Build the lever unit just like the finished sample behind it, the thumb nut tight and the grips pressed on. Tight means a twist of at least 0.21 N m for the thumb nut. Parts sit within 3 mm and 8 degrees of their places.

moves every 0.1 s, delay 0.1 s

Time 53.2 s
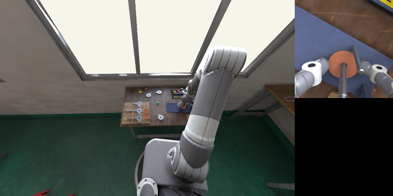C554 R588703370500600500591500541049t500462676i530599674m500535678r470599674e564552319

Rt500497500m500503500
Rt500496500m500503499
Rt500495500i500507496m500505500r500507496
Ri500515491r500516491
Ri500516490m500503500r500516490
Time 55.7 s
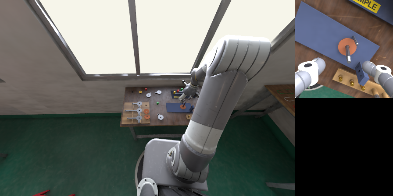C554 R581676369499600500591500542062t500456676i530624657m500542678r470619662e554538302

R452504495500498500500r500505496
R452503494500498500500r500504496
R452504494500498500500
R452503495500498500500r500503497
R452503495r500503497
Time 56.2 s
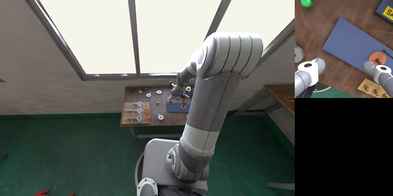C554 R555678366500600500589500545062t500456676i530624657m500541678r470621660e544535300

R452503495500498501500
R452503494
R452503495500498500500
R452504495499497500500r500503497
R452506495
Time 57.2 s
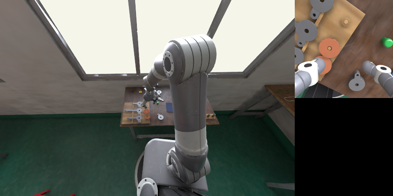C554 R502686361500600499585500552062t500456676i530624657m500542678r470619662e521540303

R460520495501498501500r500503497
R465517496501498501500r500503497
R474513497
R483508499500499501500r500505496
R491504499
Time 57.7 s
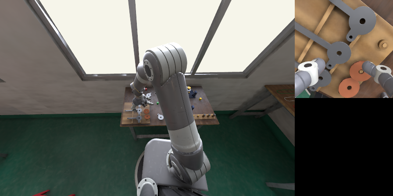C554 R483695359500600500584500554062t500456676i530624657m500541678r470616665e511547307

R497501500
Rr500505496
Rr500504496
hold
Rr500504496
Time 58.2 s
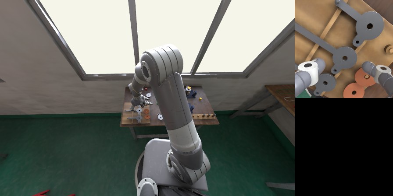C554 R482695359499600500584501555062t500456676i530624657m500541678r470620661e511547308

R500500500r500503497
R500501500
R500502501e502502503
R500505501r500503497e501503504
R501508501e499504505
R501510500r500503497e497505506
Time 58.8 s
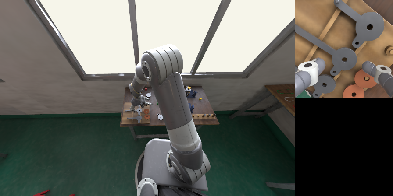C554 R482698359499600500584501555062t500456676i530624657m500542678r470619662e511548309

R501511500r500503497e497506506
R501510501r500506494e498506505
R501508501e498505505
R501505500e499503503
R501503500e499502502
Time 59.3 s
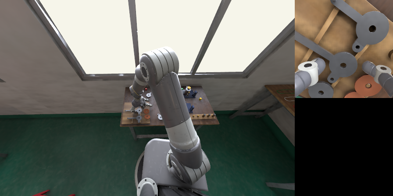C554 R482702360499600500584501555062t500456676i530624657m500542678r470619662e510551312

Re499501501
hold
R500500500
hold
Rt500501500
R500500499501500498500t500504499i500499501m500494499r500505496
R499500498502500497500t500504500i500500499m500497500r500506495
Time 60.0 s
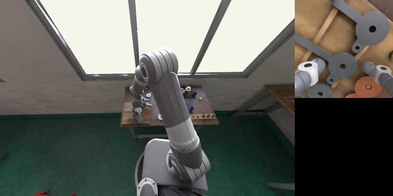C554 R482703360500600500584500555060t500457676i530624657m500541678r470619662e508551312

Rt500505500m500495500
Rt500505500i500501499m500496500
Rt500505500m500495500
Rt500505500m500495500
Rt500504499i500498502m500494499r500499500
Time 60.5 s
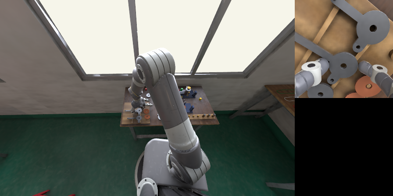C554 R482703359502600501584498555047t500463676i530625656m500534678r470624657e507551311

Rt500508498i500494505m500487497r500496503
Rt500513497i500493506m500479494r500493506
Rt500513497i500492506r500492506
Rt500515496i500492506m500478493r500492506
Rt500515496i500492506m500478494r500492506
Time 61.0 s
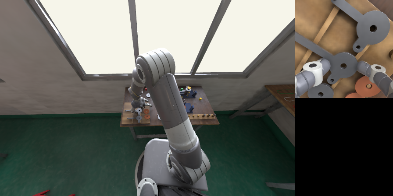C554 R482703359502600501584498555044t500465676i530616664m500532677r470615665e507551311

Ri500492505r500492505
Ri500492505r500492505
Ri500492505r500492505
R500499500i500492505r500492505
R500498500i500492505m500479494r500492505
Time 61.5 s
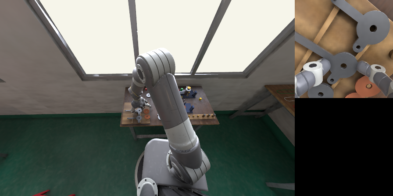C554 R482703359502600501584498555043t500465675i530604672m500532678r470603672e507551311

R501496500i500492504r500494503
R501494500
R500493500t500514497m500480494
R500494501i500498501m500482495r500498501
R500496501t500492502i500529481m500514504r500527482
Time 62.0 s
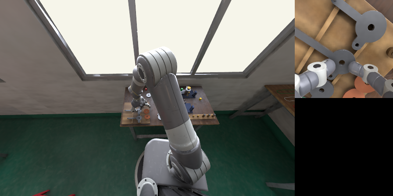C554 R482700360502600501584498555013t500477673i530596676m500514673r470597675e508549309

R500497500t500489503i500529481
hold
Rr500508493
hold
Rr500501499
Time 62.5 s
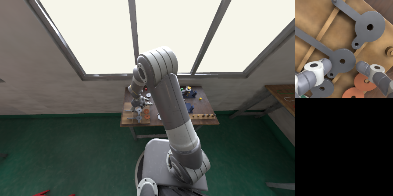C554 R482699359502600501584498555041t500466676i530624657m500531678r470625657e508549309

hold
R499498500500498500500
R498497500500495500500
R497494500499491501500
R495491500499488501500
R494489500499485501500
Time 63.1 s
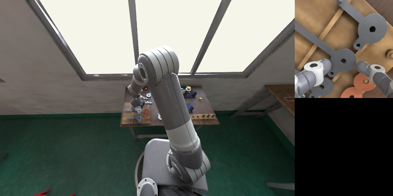C554 R481697359501600501578499563042t500466676i530624657m500531678r470625657e510548308

R493490499499483501500
R493493500499482501500
R494495500500481500500
R494496500500481500500
R494497499499482500500
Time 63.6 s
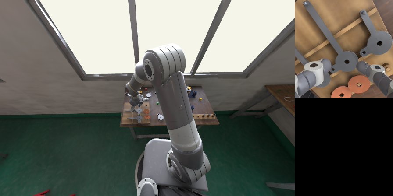C554 R477693359500600500552500586042t500466676i530624657m500531678r470625657e513547309

R495498500499482500500
R495499500500482500500
R495499499500482500500
R496499499500483500500
R496499500500484501500
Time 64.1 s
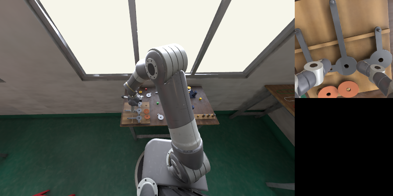C554 R474692359500600500519500598042t500466676i530624657m500531678r470625657e515547310

R496499500500486500500
R497499500500491500500
R498499500500495500500
R500500500500497500500
R500500500
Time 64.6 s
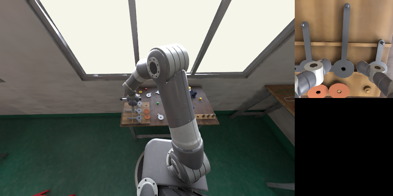C554 R473692359500600500500500600042t500466676i530624657m500531678r470625657e516547311

hold
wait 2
Rt500491503m500509503
Rt500472506m500524504
Rt500453503m500544503
Rt500454499m500544499
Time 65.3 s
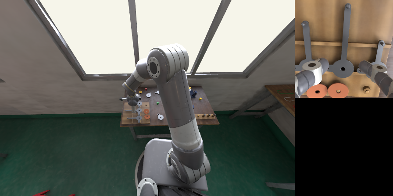C554 R473692359500600500499500600073t500451681i530624657m500547682r470625657e516547311

Rt500467495m500530496
Rt500481495m500519496
Rt500492497m500510497
Rt500494498
Rt500501498m500497499
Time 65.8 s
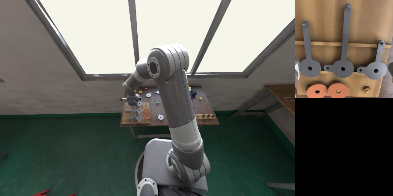C554 R473692359500600500499500600152t500410677i530624657m500590678r470625657e516547311

Rt500510499m500488500
Rm500488500
Rt500510499m500489500
Rt500508500m500489500
Rt500507500m500489500
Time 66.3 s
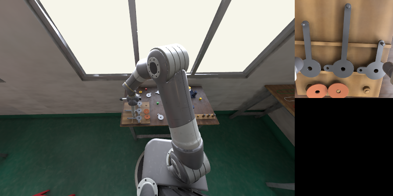C554 R473692359500600500499500600131t500421676i530624657m500575678r470625657e516547311

Rt500506500m500489500
Rt500507500m500489500
Rt500507500m500489500
Rt500508500m500489500
Rt500508500m500488500
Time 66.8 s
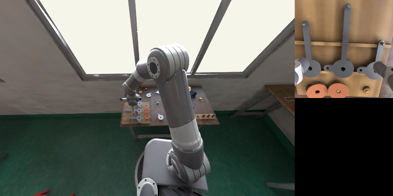C554 R473692359500600500499500600104t500431677i530624657m500558678r470625657e516547311

Rt500509499m500488497
Rt500509500m500488492
Rt500509499m500490488
Rt500510500m500495493
Rt500509500m500498496
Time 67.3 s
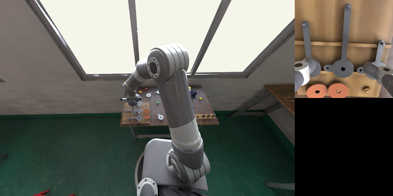C554 R473692359500600500499500600073t500443676i530624657m500539669r470625657e516547311

Rt500511494
Rt500512489
Rt500506496m500498499
Rt500503504i500496503m500492497r500496503
Rt500501498i500500499m500501499r500500499
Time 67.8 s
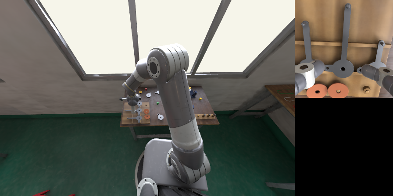C554 R473692359500600500499500600057t500457669i530624657m500537666r470625657e516547311

Rt500504496i500501500m500499499r500501500
Rt500507495i500497503m500494499r500497503
Rt500500496i500502499m500502501r500501499
Rt500498497m500504501
hold
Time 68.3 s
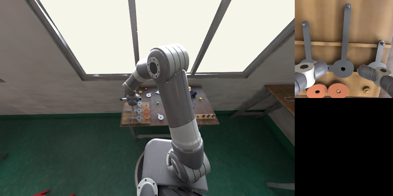C554 R473692359500600500499500600049t500462666i530623658m500534665r470622659e516547311

Rt500498499
Rt500500498
R500501500t500501498m500500499
R500503500t500503496m500496495
R500506500501500500500t500503498m500498499r500500501
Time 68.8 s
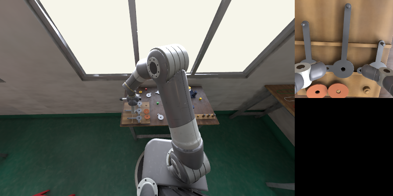C554 R473692359500600500499500600052t500461662i530625657m500536664r470624657e516548311

R500509500502500500500t500504499i500497503m500494499r500498502
R500511500502500500500t500505497i500499500m500496498r500500501
R500512500502500500500t500509497m500493496
R500512500502500500500t500508498i500502498m500492497
R499510499502500500500t500507500
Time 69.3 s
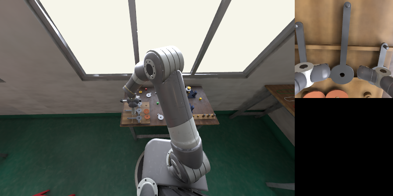C554 R472699359500600503499497600035t500470658i530624657m500528660r470625657e512550313

R499506500t500505500m500495500e499503502
R500503500501500500500t500501499i500499501m500499499r500499501
Rt500503498i500494505m500495497r500496504
R500500500t500498500i500500501m500499500r500500499
Rt500501500i500498502m500494499r500499501
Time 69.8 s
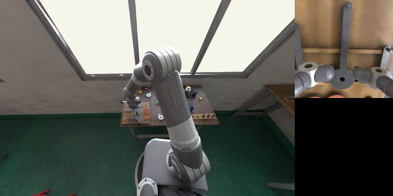C554 R472700359500600505499495600024t500474657i530622659m500522658r470622659e512551313

Rt500501501i500503498m500501502r500502498
Rt500503499i500500501m500497499r500503498
R500501500t500501500i500501499m500502501r500504496
R500503500r500503497
R500505500500499500500t500500501i500502498r500502498
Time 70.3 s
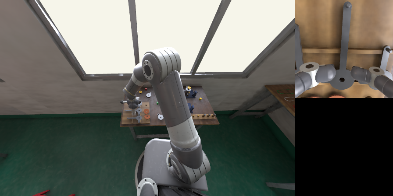C554 R472701359500600505499495600022t500475657i530622659m500521659r470624657e512551314

R500507500500498500500
R500510500499498500500i500504496
R500511501499498500500
R500510501499498500500
R500508500i500504496
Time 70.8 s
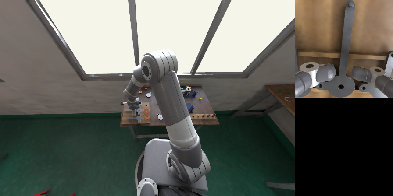C554 R472706359500600503495497600023t500475658i530622660m500522660r470625657e511555317

R499505500500499501500
R499503500
hold
hold
hold
Rt500505500i500503497m500496501
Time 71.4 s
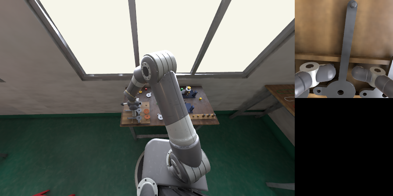C554 R472708359499600503494497600023t500475658i530622660m500522660r470625657e510556318

hold
Rt500505500m500495500
Rt500504500m500495500
Rt500503500m500495500
Rt500503500m500496500
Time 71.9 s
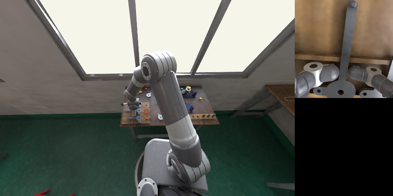C554 R472708359499600503494497600011t500481658i530621660m500515660r470625657e510556318

Rt500499499m500499499
Rt500501498i500502498m500496497r500497502
Rt500503497i500498501m500493495r500493506
Rt500505497i500494504m500491495r500493506
Ri500493505m500493497r500492506
Rt500505498i500496503m500493497r500492506
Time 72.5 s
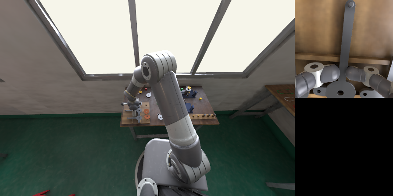C554 R472708359499600503494497600007t500482657i530611668m500513659r470617663e510556318

Rt500506498i500499501m500493497r500492506
Ri500499500m500492497r500492505
Rr500492505
Ri500499501m500491496r500492505
R501498499i500493504r500492505
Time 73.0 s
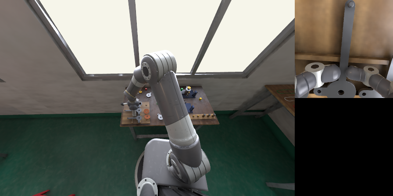C554 R472708360499600503494497600007t500483657i530609669m500513660r470607670e510556318

R501497499
R501496499t500506497i500496503r500492504
R500495499i500495503
R500494500i500497502r500494503
R500494501i500503498r500494503
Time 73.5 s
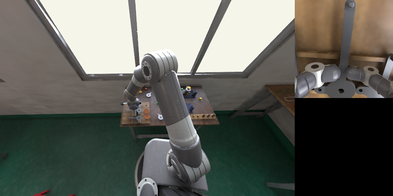C554 R472705359500600503494497600007t500483658i530600675m500513660r470599674e511554317

R500496501
R500497500
hold
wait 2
Rt500507496m500489494
Rt500511494i500503498m500483490r500501499
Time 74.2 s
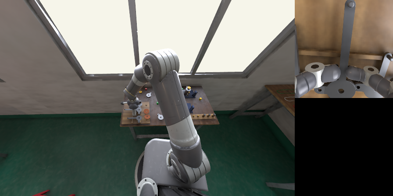C554 R472704360499600503494497600007t500483657i530606671m500513660r470596676e512554316

Ri500502498m500482490r500499500
Rt500512494
Rm500482490
hold
hold
R501495499
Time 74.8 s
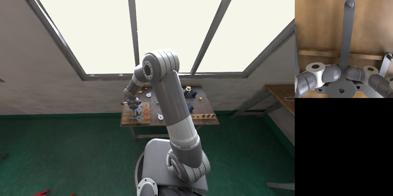C554 R472704360499600503494497600005t500483658i530602674m500512660r470595676e512554316

R501490499
R502483500
R505476501
R510470501
R516468502500500499500
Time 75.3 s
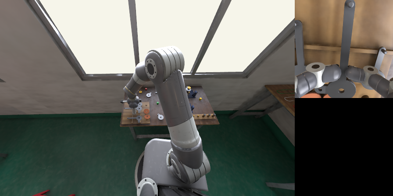C554 R474695359499600503494497600005t500484658i530602674m500512660r470595676e517547311

R526474503
R535483505500501499500
R540491506
R541495506499501499500
R542496506500501498500
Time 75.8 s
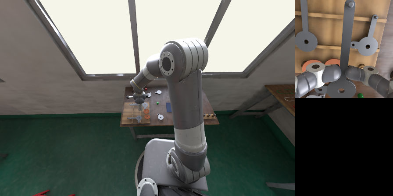C554 R491685362500600504495496600005t500484658i530602674m500512660r470595676e528540306

R542495506500501498500
R542495506500501498500
R542495507
R542496507500502499500
R543496506500502498500
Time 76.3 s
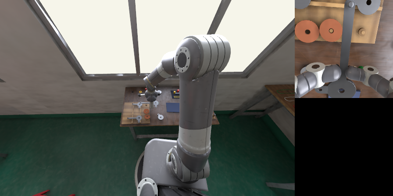C554 R514683365503600504497496600005t500484658i530602674m500512660r470595676e537538303

R542496506500501498500
R541496506500501498500
R541496505
R541496505501501499500
R540497505501501499500
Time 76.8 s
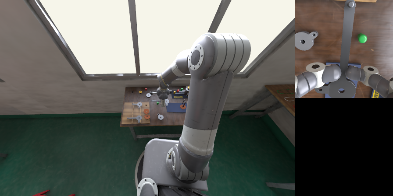C554 R537681368505600504499496600005t500484658i530602674m500512660r470595676e545537301

R538498504500501499500
R536498503
R535499502500501499500
R533500501
R532500501
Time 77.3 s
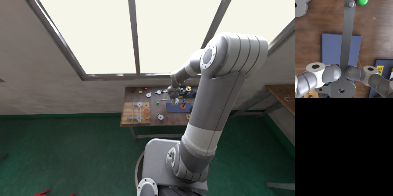C554 R558680370507600504501495600005t500484658i530602674m500512660r470595676e553537301

R533500500e518502500
R532501500e518502500
R530502500e514503501
R526503500e511504502
R516505500
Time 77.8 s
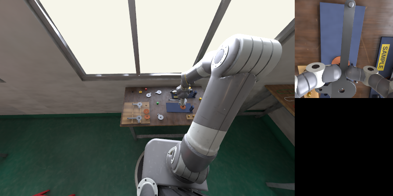C554 R575681370507600504501496600005t500484658i530602674m500512660r470595676e561539302

R506506500
R500505500
R499503500
hold
hold
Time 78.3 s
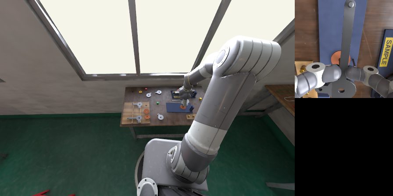C554 R578684370507600504501495600005t500484658i530602674m500512660r470595676e562540303

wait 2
R500500500
R500502500
R500503500
R500504500
R500505500
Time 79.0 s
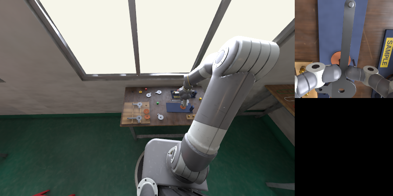C554 R578685370507600505501495600005t500484658i530602674m500512660r470595676e562541304

R500505500
R500505500
R500504500
R500503500
R500502500
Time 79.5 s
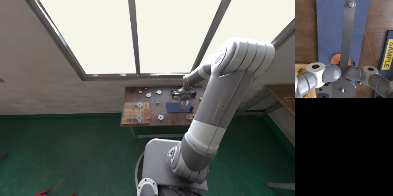C554 R578688370507600504501495600005t500484658i530602674m500512660r470595676e563542306

R500501499
hold
R500500500
hold
hold
